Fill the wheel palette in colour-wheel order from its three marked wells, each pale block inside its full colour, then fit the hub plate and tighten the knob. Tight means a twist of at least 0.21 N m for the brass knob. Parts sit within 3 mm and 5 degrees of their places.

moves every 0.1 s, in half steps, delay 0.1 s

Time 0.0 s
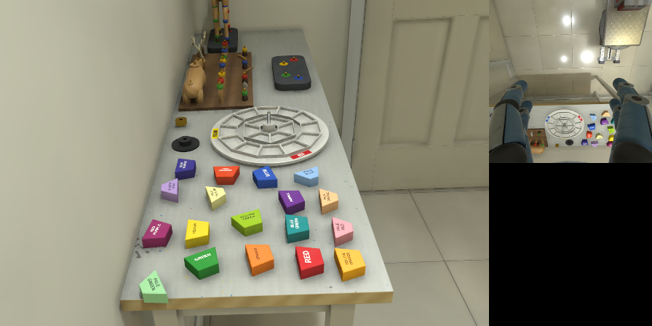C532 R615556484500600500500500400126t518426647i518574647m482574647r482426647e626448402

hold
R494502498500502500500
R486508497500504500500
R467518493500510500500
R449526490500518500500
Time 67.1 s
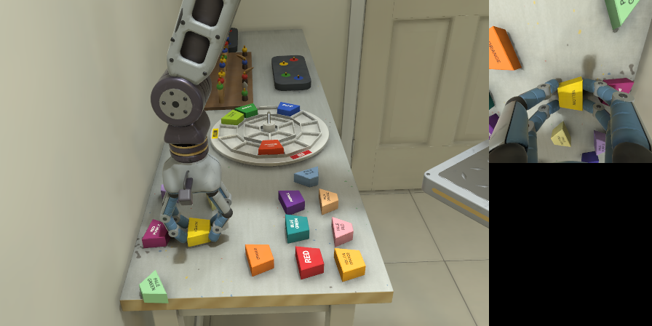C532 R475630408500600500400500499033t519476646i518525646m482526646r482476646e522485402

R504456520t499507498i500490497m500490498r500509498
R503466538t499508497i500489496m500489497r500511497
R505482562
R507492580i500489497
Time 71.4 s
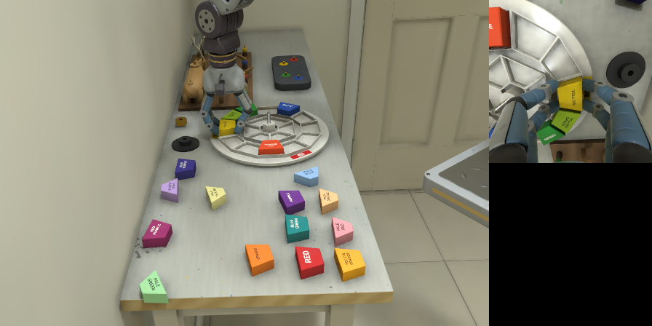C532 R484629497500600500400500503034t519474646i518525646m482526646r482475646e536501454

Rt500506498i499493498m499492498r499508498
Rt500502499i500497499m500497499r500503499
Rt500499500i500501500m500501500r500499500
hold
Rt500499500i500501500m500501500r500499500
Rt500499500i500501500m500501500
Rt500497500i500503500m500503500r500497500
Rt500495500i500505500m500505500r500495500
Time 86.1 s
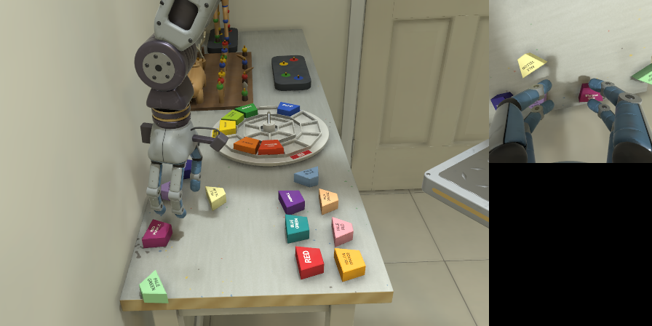C532 R464622413494600502479501402056t519464646i518536647m482536647r482464646e523483403

R483520467
R493522485
R498522494
R500516502
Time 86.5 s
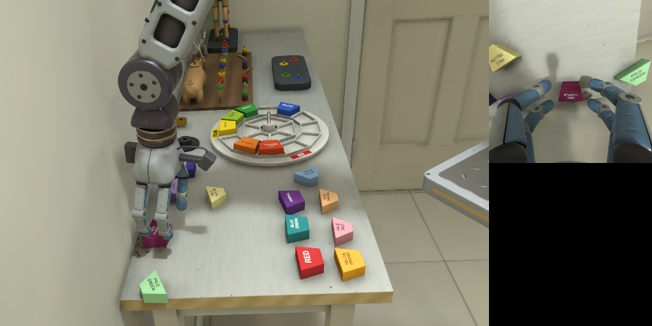C532 R461625407493600501482500402056t519464646i518536647m482536647r482464646e520487400

hold
R500502500
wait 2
R498500502
hold
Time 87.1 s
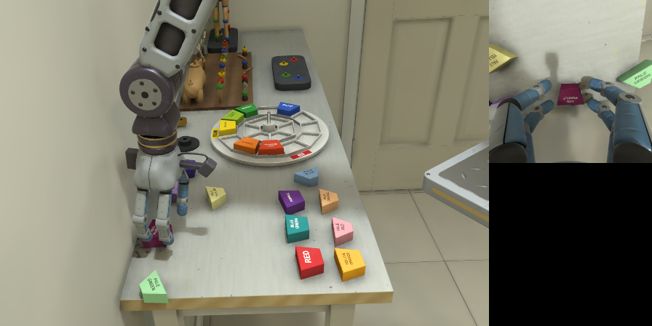C532 R461627407493600501482500402056t519464646i518536647m482536647r482464646e520488401

hold
hold
R500504500
R500508500500498500500
R500514500
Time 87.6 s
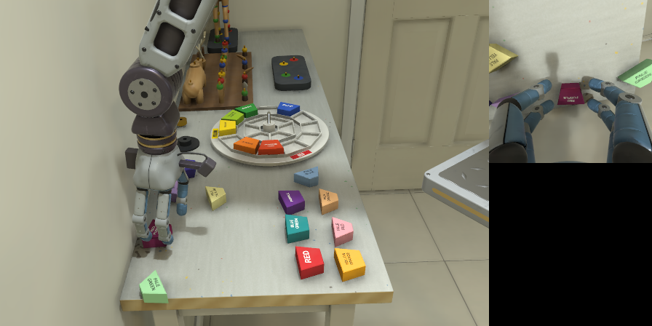C532 R461628407493600501482500402056t519464646i518536647m482536647r482464646e520489401

R500518502
R500520502502500500500
R500518502
R500514500
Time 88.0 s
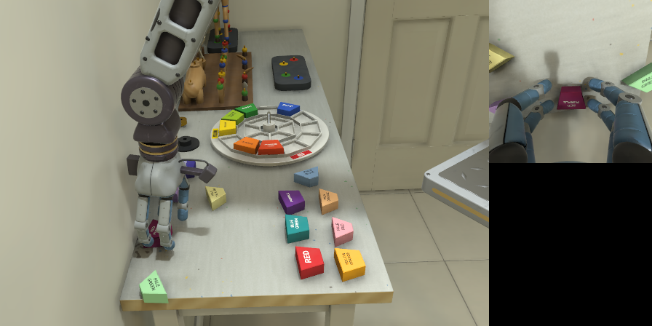C532 R461631408493600502482501402056t519464646i518536647m482536647r482464646e518491401

R500510500
hold
hold
R500500500
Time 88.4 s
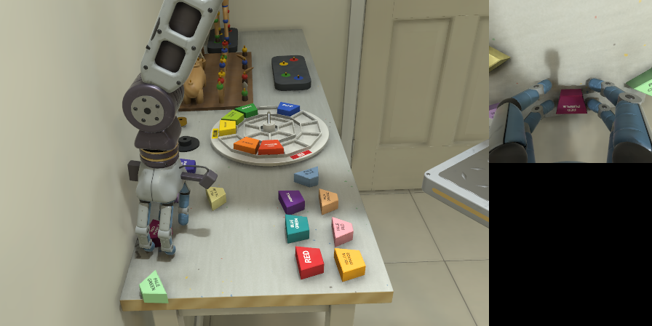C532 R461633408493600502482501402056t519464646i518536647m482536647r482464646e518492401

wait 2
Rt500503500i500496500m500496500r500503500
Rt500505500i500495500m500495500r500505500
Ri500495500m500495500
Rt500505500i500495500m500495500r500505500
Rt500501500i500498499m500498499r500501500
Rt500504499i500492498m500492498r500506499
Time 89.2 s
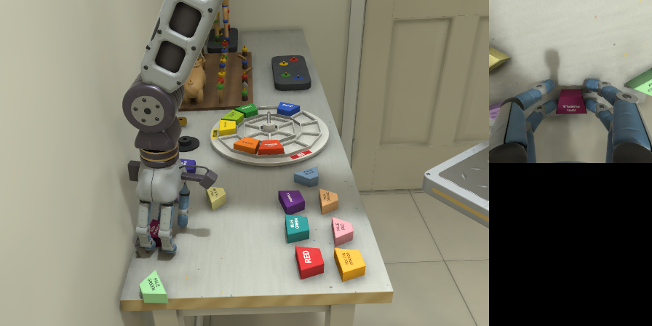C532 R461633408493600502482501402044t519470646i518530647m482531647r482469646e518492401

Rt500508498i500488497m500487497r500512497
Rt500511497i500484496m500483496r500517496
hold
Rt500494502i500509503m500500501r500502501
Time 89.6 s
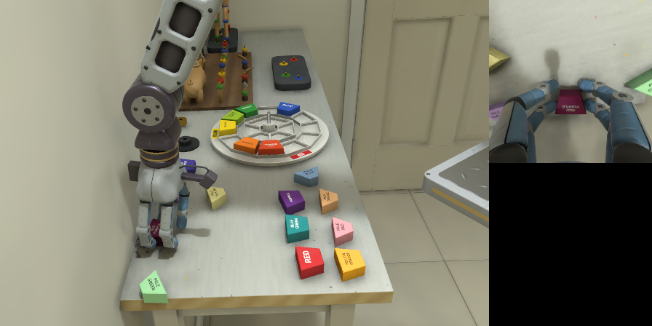C532 R461633408493600502482501402021t519479644i518517643m482528646r482471646e518492401

Ri500513504
hold
Rm500498500r500503500
Rm500497500r500504500
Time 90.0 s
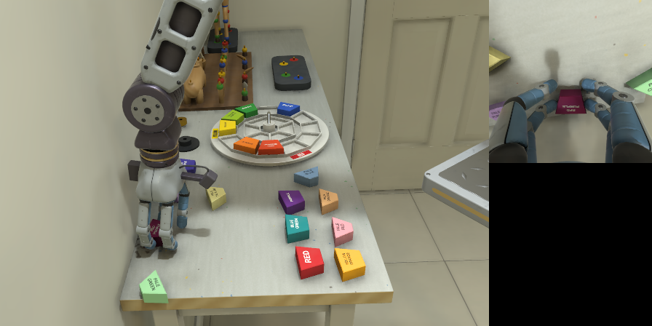C532 R461633408493600502482501402039t519472646i518527647m482530647r482470647e518492401

Rm500497499
R500496500m500496499r500504499
R500490500
R500474500m500496499r500505499
R500458502r500505499
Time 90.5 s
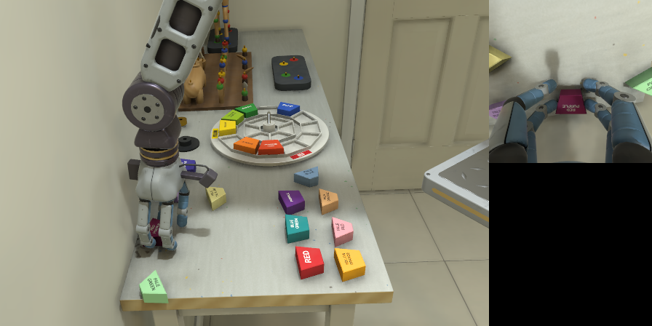C532 R461631408493600502482501402040t519472646i518528647m482530647r482470647e519490401

R502452504500504500500m500495499
R507460509500510500500
R513474515500520500500m500494499r500506499
R518486523500528500500r500506498
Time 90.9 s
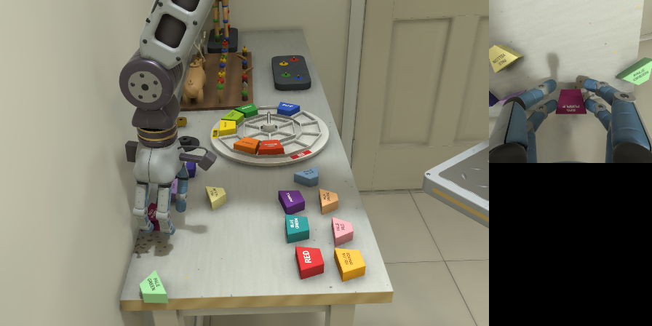C532 R461623409493600502478501403040t519472646i518528647m482530647r482471647e522484401

R522494528500534500500
R527498530500538500500
R527500530500540500500m500493498r500506499
R527500530500540500500
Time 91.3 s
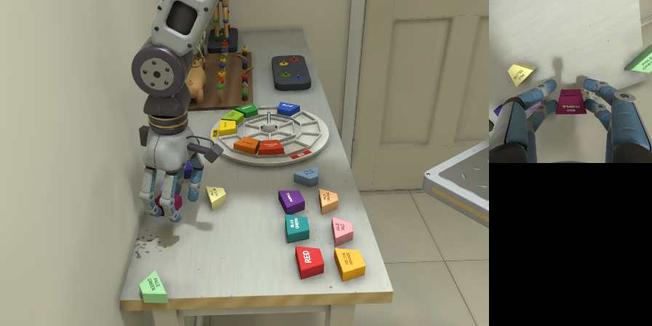C532 R466622415494600504454501411040t519472646i518528647m482530647r482471646e524482405

R525498532500540500500
R525500532500540500500r500507499
R525500532500538500500m500493499
R527500530500538500500r500508498
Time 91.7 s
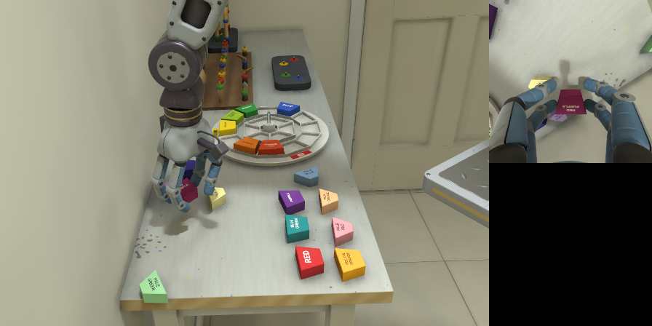C532 R472622421495600505430500428040t519472646i518528647m482529646r482470647e526480408

R527498530500540500500
R525500530500540500500m500492498r500508498
R524500528500538498500
R525500530500538498500r500508498
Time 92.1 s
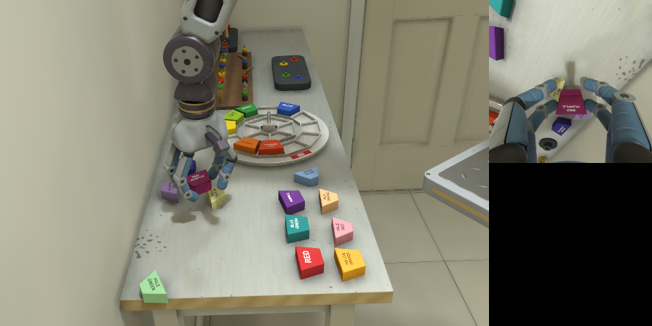C532 R477622428496600506413500451040t519472646i518528647m482529647r482471647e528479412

R525500532500540500500
R525500532500540500500m500491498
R527502532500540500500r500509498
R527502530500538500500
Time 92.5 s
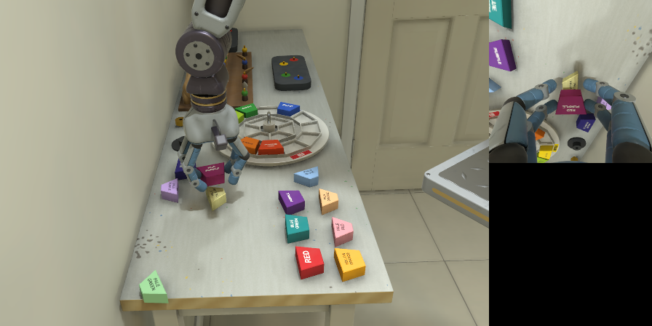C532 R482622434499600507403500477040t519472646i518528647m482529647r482471646e530478417

R527500532502538500500
R525498532502540500500
R527498532500540500500m500490498
R527498532500538500500
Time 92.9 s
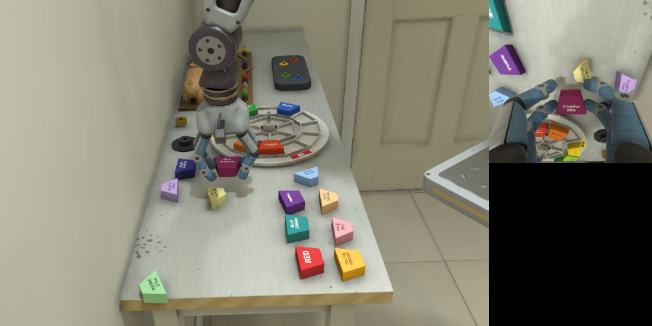C532 R488622441501600507400500506040t519472646i518528647m482529647r482471646e532477421

R527498530500538500500r500510499
R527498530500540500500
R527500532500540500500m500490498r500510498
R525500532500540500500
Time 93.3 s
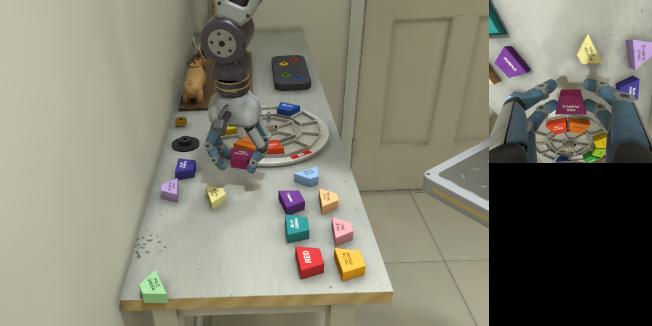C532 R493621447502600506406500534040t519472646i518528647m482529647r482471647e534476426

R520500526500530498500
R511500513500514498500m500489498r500510498
R502500502500504500500r500511497
hold
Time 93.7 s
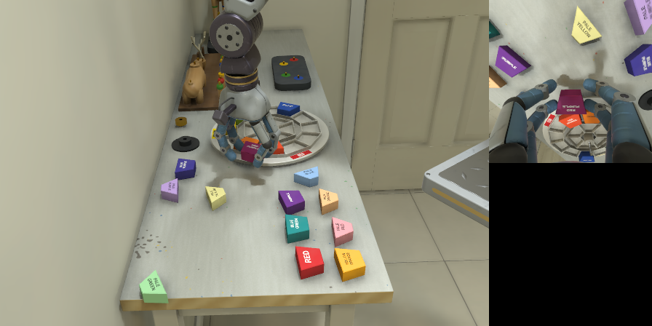C532 R497622452504600506413501549040t519472646i518528647m482529647r482471647e535476428

hold
hold
R511500513500516500500m500488497
R522502526500532500500
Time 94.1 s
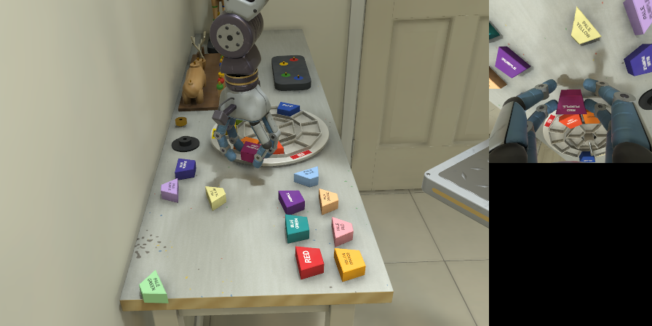C532 R497622452504600506414500550040t519472646i518528647m482529647r482472647e536476429

R527502534500538500500
R525502530500538500500
R525500532500540500500m500488497
R525500532500540500500m500487497
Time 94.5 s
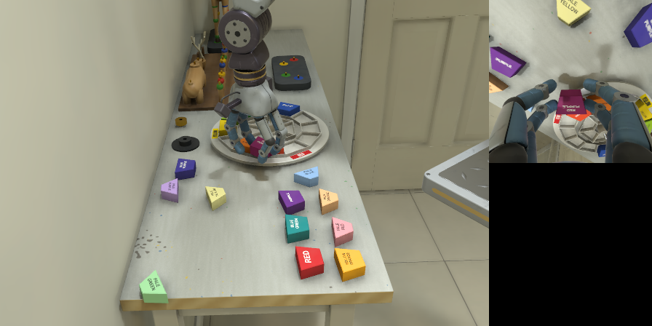C532 R502622458505600504430501572040t519472646i518528647m482529647r482472647e538476434

R525498532500540500500r500511497
R525498532500540500500
R527498530500538500500
R525500530500538498500
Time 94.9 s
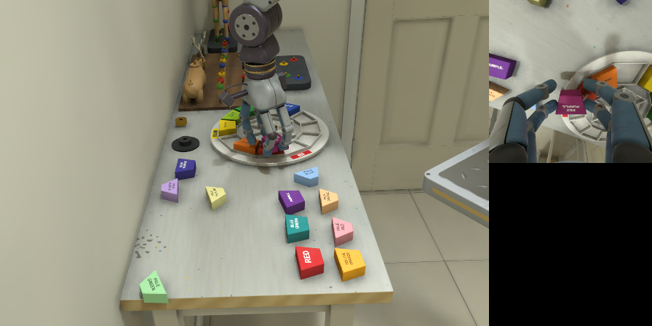C532 R507622465506600502454501589040t519472646i518528647m482529647r482471647e542476439

R524500528500540498500m500487497
R525500530502540500500r500512497
R527498530502538500500
R525498532500538500500
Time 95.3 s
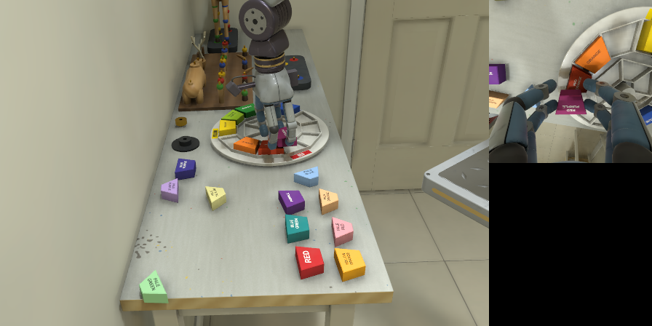C532 R512622471507600501481500598040t519472646i518528647m482529647r482471647e545476443

R527500534500540500500
R527502534500540500500
R527500532500540500500
R527500530500538500500m500486496
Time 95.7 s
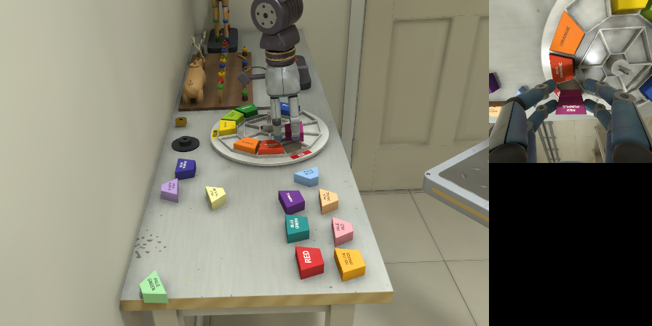C532 R518622478507600499509501600040t519472646i518528647m482529647r482471647e549477449

R525498530500538500500
R525500532500538500500r500513496
R522500528500536500500
R520502524500530500500
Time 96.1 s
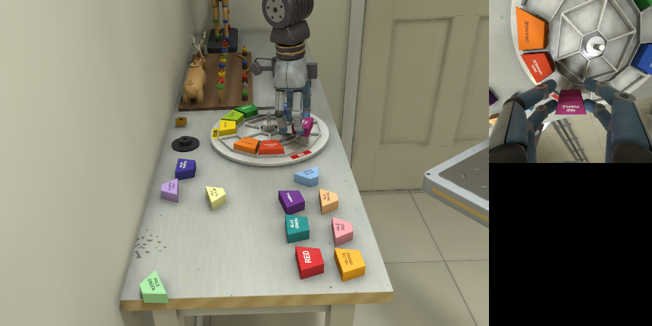C532 R523622484506600497536501593040t519472646i518528647m482528646r482471647e553477453

R513508517500522500500
R509518511500514498500
R504522504
R500520502r500514497
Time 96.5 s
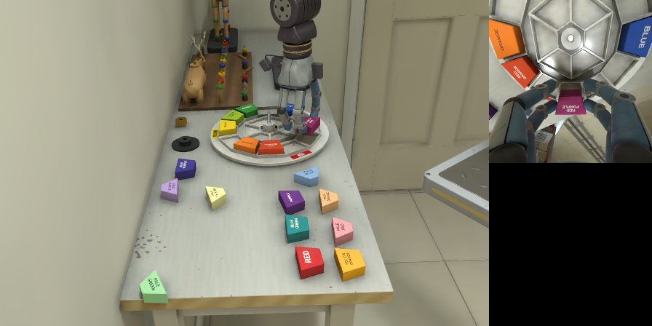C532 R526624487506600496549501587040t519472646i518528647m482528646r482471646e553480456

R500512500
R500506500
hold
hold
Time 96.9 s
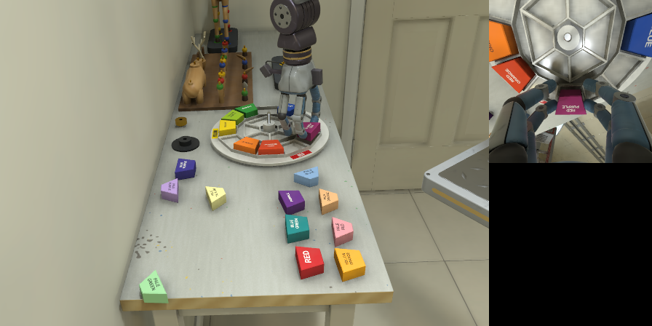C532 R526627487506600496549501587040t519472646i518528647m482528646r482471646e553481457

R500500500
Rr500515497
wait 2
R498502500r500515496
R498504500
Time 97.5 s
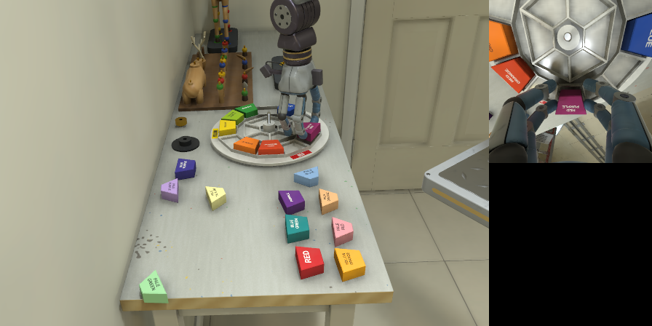C532 R526627487506600496549501587040t519472646i518528647m482528646r482471647e552481457

R498508500502498500500m500486497
R498512500
R498512500500498500500
R500510500r500515496
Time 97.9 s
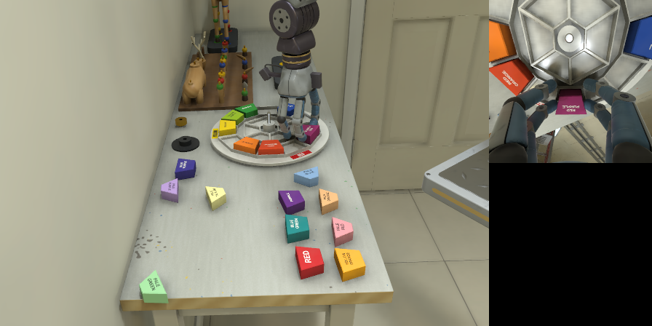C532 R525629487506600497548500588040t519472646i518528647m482529647r482472647e552483457

hold
hold
R500500500
Rm500485496
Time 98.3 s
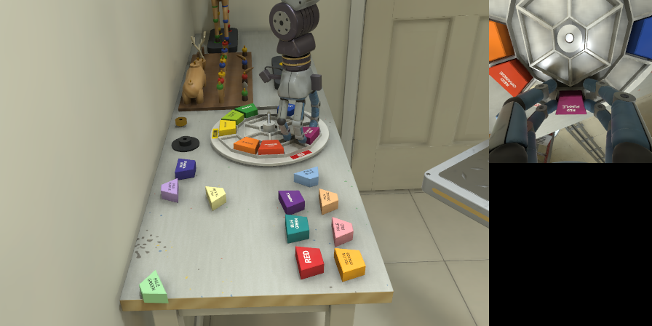C532 R525630487506600496548500588040t519472646i518528647m482529647r482472647e551483458

Rr500516496
hold
Rt500498500i500502500m500487496r500514496
Rt500495500i500505500m500491497r500510497
Ri500505500r500509497
Rt500495500m500492497r500508497
Rm500493498
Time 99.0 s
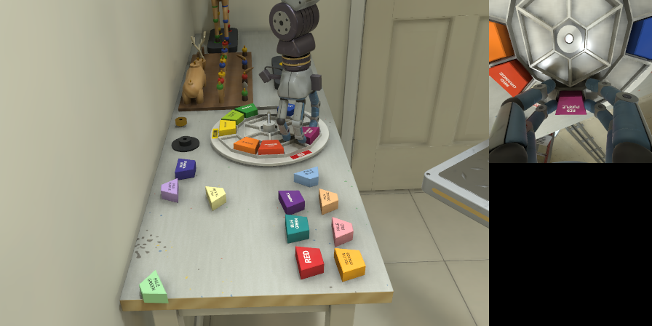C532 R525630488506600496548500588046t519469646i518532647m482529646r482471646e551483458

Rt499495501i500502500m500494498r500507498
Rr500506499
Rt499495501m500495499r500505499
Ri500502500m500496499r500505499
